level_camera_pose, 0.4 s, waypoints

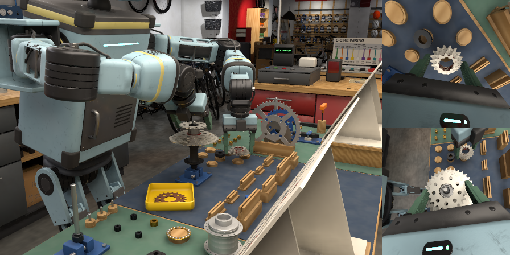R 6 277 1070, 21 76 62, 95 0 -32, 87. L 161 403 1211, 0 100 0, 100 0 1, 75. Camera 451, 0 26 97, 100 0 0
R502569518521576562595500468087 L540601553500600500600500501075

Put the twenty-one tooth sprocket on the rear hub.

R502570518521576562595500468077 L540601553500600500600500501065
